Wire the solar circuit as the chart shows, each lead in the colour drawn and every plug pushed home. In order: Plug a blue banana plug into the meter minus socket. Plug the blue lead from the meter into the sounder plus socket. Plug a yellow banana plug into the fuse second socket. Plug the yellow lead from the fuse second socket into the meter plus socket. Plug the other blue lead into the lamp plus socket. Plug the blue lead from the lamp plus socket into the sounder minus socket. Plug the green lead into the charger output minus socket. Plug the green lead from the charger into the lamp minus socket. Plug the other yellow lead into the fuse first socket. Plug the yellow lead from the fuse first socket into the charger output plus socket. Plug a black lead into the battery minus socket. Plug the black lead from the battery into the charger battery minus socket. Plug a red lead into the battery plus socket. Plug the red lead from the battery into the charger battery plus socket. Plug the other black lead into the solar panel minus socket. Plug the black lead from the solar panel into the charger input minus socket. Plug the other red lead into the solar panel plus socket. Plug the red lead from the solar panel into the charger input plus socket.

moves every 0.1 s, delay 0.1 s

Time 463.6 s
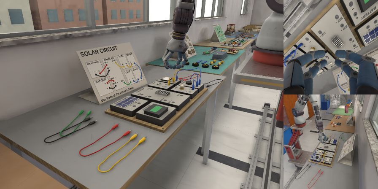C522 R538567506487599509408492461022t518480631i518518628m482518647r482482647e565416474

R475491487497480499500
R476491488497481499500
R476491488498481498500
R476492489499481498500
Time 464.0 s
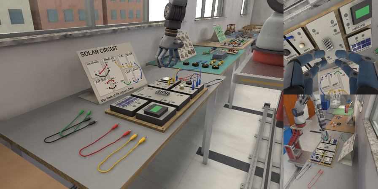C522 R528563500488599502422492438022t518480630i518518628m482518647r482482647e561415470

R476492488499480498500
R475492488499480498500
R475492488499481497500
R475493489500481497500
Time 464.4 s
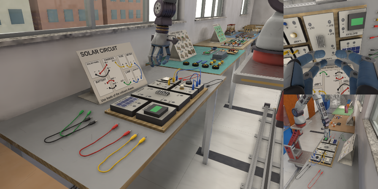C522 R518560495492600498442494419022t518480631i518518628m482518647r482482647e556414465

R475494490500481496500
R476493489500481496500
R475493489501481496500
R475492488502481496500
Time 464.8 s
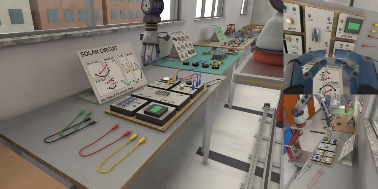C522 R509557491498600497466497406022t518480631i518518628m482518647r482482647e550415460

R475493488502481496500
R475493488502481495500
R476494489502482495500
R478495490503484495500
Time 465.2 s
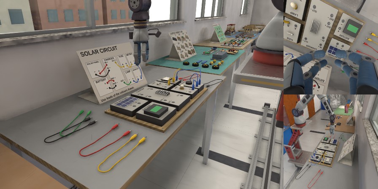C522 R499554486505600501491501400022t518480630i518518628m482518647r482482647e544417454

R482495492503487496500
R486496493502490497500
R490496496501493498500
R495498498501496499500
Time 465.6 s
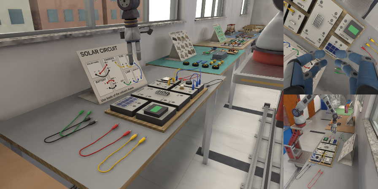C522 R493553483509599505507504400022t518480631i518518628m482518647r482482647e541418450

hold
hold
hold
R498502501
R496508503e493505505
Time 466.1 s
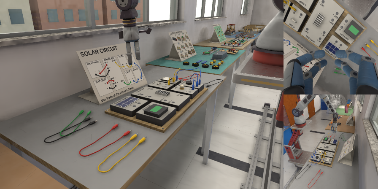C522 R493552483509599506508505400022t518480631i518518628m482518647r482482647e540418450

R495517503e487509509
R495526503e483512512
R500527500e484513511
R502527499e486513509
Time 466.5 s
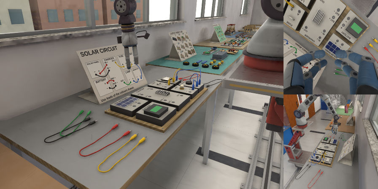C522 R491560484509599506508505400022t518480630i518518628m482518647r482482647e534423454

R503524498e489512508
R505516497e494507504
R505507497
hold
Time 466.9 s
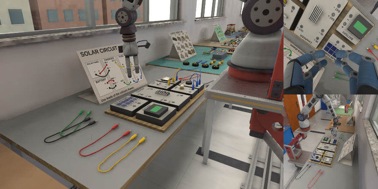C522 R492569484509599506508505400022t518480631i518518628m482518647r482482647e531426456

R501499499
hold
hold
hold
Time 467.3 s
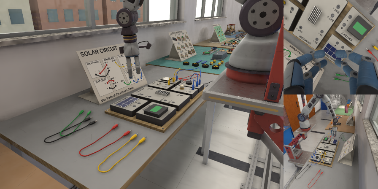C522 R493568483509599506508505400022t518480631i518518628m482518647r482482647e531426455

R497501499500498499500
R493502498500495498500
R489504497501492497500
R486505496501489495500
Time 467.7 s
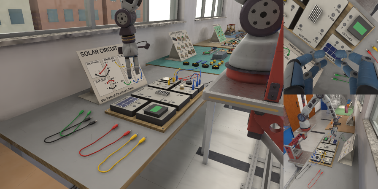C522 R490569483511599507514505401022t518480631i518518628m482518647r482482647e529428455

R482506494502486494500
R479506494503484493500
R477507492504484492500
R476507492504484492500
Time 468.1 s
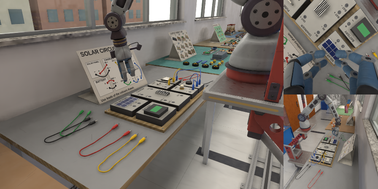C522 R482571480519597514535506407022t518480630i518518628m482518647r482482647e521433451

R475506493504483492500
R475505494505483492500
R474505493506484492500
R475506492506484492500
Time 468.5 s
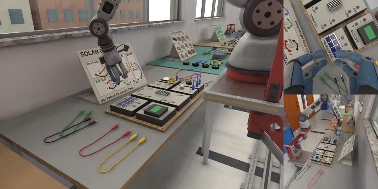C522 R473574478525593525556507418022t518480630i518518628m482518647r482482647e513441445

R475507492506484491500
R475508492507485491500
R474508491508485492500
R475507490508485492500
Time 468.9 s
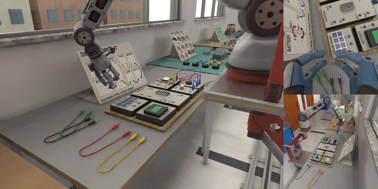C522 R463576475529587540573506432022t518480630i518518628m482518647r482482647e505450438

R474508491509485492500
R474510493510486492500
R472512496511486492500
R472514499511487492500
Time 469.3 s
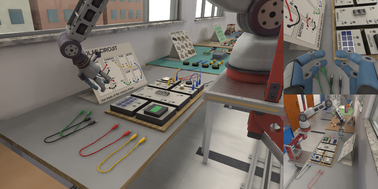C522 R452580472529577556586505449022t518480630i518518628m482518647r482482647e498462430

R472516501512489492500
R473518502512490492500
R474518501513490493500
R476517501513490493500
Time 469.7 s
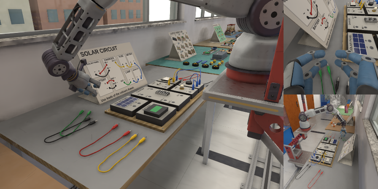C522 R441586473528563572593502463022t518480630i518518628m482518647r482482647e491481425

R478516499513491494500
R479515498514491494500
R482515495514492495500
R485516493513493496500
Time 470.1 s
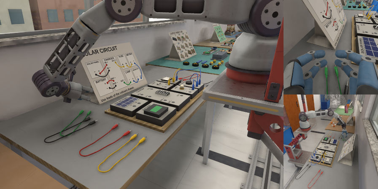C522 R432592472523546586597499474022t518480630i518518628m482518647r482482647e489500419

R489517495510495497500
R493518496507496498500
R497516498504498499500
R499513499
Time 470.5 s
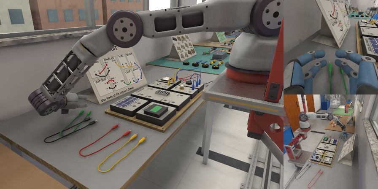C522 R429598470520536591598499479022t518480630i518518628m482518647r482482647e489515416

R500507500501499500500
hold
hold
hold
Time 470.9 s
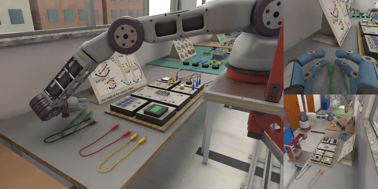C522 R429600470519535592598499480022t518480630i518518628m482518647r482482647e490518416

R500501500
R500502500
R499504500
R499505501
R498506501
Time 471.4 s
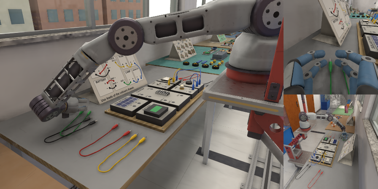C522 R428601471519535592598499480022t518480630i518518628m482518647r482482647e490520416

R498506501500500501500
R498506500
R499507500
R499507500500499500500
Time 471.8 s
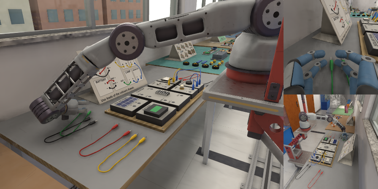C522 R428604471519536591598500480022t518480630i518518628m482518647r482482647e491523416

R498506500
R498505500
R499505500500500501500
R500503500
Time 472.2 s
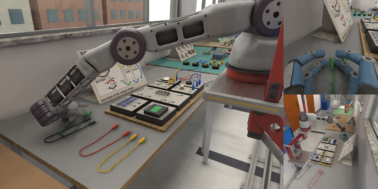C522 R427606471518536592598500481022t518480630i518518628m482518647r482482647e491527416

R500502500
R500502500
R500502500
R500502501
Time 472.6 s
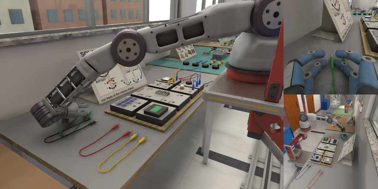C522 R427607471518536592598501481022t518480630i518518628m482518647r482482647e491527416

hold
R500502501
hold
R500502500m500499500
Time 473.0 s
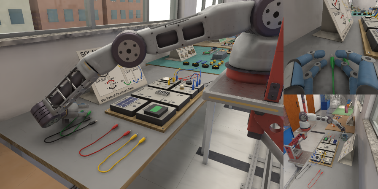C522 R427607471518536592598501481022t518480630i518518628m482518647r482482647e492528416

R500500500
Rm500498500
hold
Rm500499500
